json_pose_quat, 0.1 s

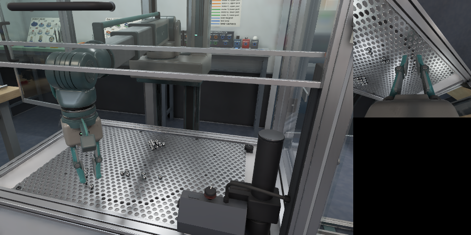R 830 95 52, 0 0 -100, 70 -71 0, 19. Camera 1221 408 382, -88 -25 -39, -27 96 0
{"arm": {"position": [0.830, 0.095, 0.052], "rotation": [0.002, 0.925, 0.380, 0.000], "gripper": 0.019}}

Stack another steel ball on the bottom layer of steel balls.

{"arm": {"position": [0.830, 0.095, 0.032], "rotation": [0.002, 0.925, 0.379, 0.000]}}
